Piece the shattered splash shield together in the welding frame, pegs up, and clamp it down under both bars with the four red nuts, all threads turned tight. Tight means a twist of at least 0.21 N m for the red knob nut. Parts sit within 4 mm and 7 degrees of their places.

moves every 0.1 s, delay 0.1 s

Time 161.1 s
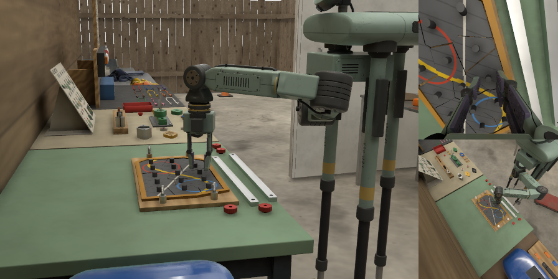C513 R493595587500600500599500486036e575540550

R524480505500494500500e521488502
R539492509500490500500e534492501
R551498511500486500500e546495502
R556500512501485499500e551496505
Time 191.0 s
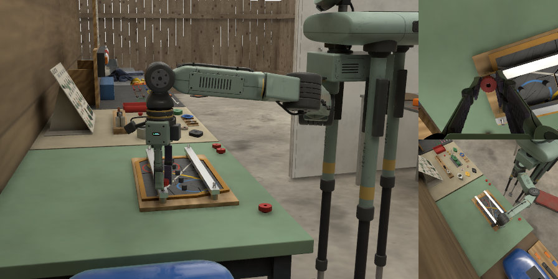C513 R471591531500600499511501599029e558541553

hold
hold
R500502500500511500500
R500504501500525500500
R500504501500539500500e500505498
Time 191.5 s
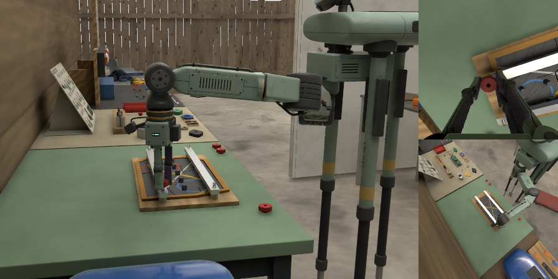C513 R471591531500600499518501598029e558541553

R500503502500549500500e501502499
R500502502500554500500
R500502502500556499500
R500502502500556499500e499505499
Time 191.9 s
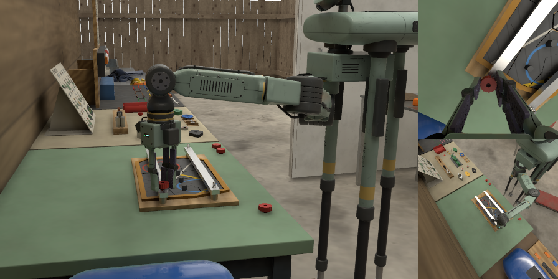C513 R471592531500600499577501564029e559543553

R501502502501556500500
R501502502501556500500e502502499
R501502502500556499500
R501502502500555499500
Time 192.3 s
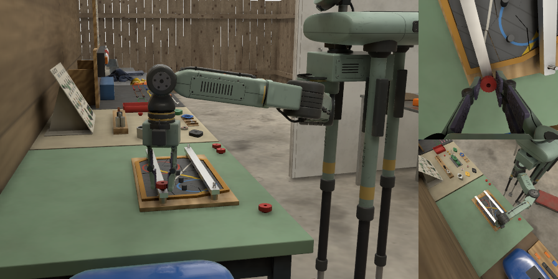C513 R472592531499600499599501484029e559545552

R501502502500556499500e500505499
R501502502500556499500
R501502501500555499500e500502500
R501502501500555499500
